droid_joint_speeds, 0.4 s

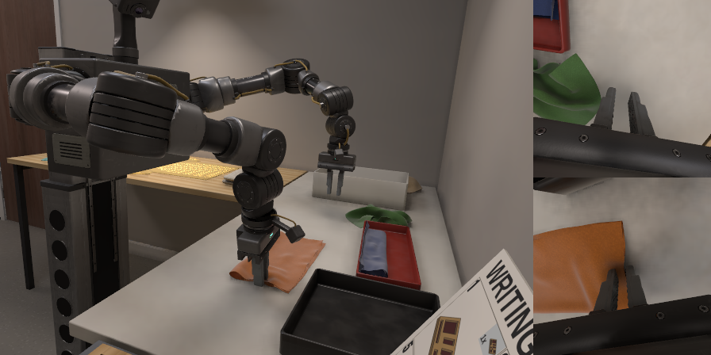R joints 89 25 -103 99 -67 0 164, 515 -131 795, 0 18 -98, 0 -98 -18, 13. L joints 112 36 -126 91 -67 17 52, 565 344 882, 0 1 -100, -100 0 0, 20. Torso joints 656. Base. Camera 765 -765 1161, -36 91 -22, 93 38 5

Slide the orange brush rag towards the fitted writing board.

[0.00, 0.07, -0.01, 0.04, 0.13, 0.02, -0.03, 0.93, 0.00, 0.00, 0.00, 0.00, 0.00, 0.00, 0.00, 0.82, -0.002, 0.000, 0.000, 0.000]
